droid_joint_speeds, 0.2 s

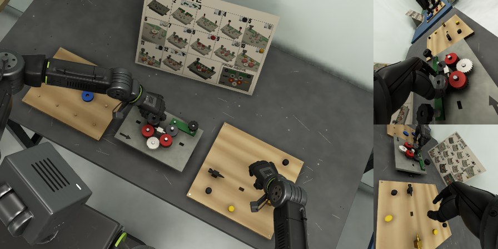R joints 103 87 -119 108 106 -43 -34, 449 -363 147, 0 0 -100, 71 70 0, 11, tips 13 23 104, 13 56 106, 5 36 63, -8 34 55, -18 33 50. L joints 73 30 -94 94 79 -41 -8, 500 -11 84, 1 -3 -100, -32 95 -3, 21, tips 13 -16 105, 13 -61 105, 5 -38 53, -8 -35 47, -19 -35 42. Torso joints 810. Base. Camera 34 -251 1396, 35 10 -93, 46 -89 8

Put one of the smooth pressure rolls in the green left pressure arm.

[0.00, 0.00, 0.00, 0.00, 0.00, 0.00, 0.00, 0.87, 0.000, 0.000, 0.000, 0.000, 0.000, 0.000, 0.000, 0.000, 0.000, 0.000, 0.000, 0.000, 0.000, 0.000, 0.000, -0.04, -0.02, -0.01, -0.05, 0.00, 0.03, -0.04, 0.93, 0.000, 0.000, 0.000, 0.000, 0.000, 0.000, 0.000, 0.000, 0.000, 0.000, 0.000, 0.000, 0.000, 0.000, 0.000, 0.000, 0.000, 0.000, 0.00]
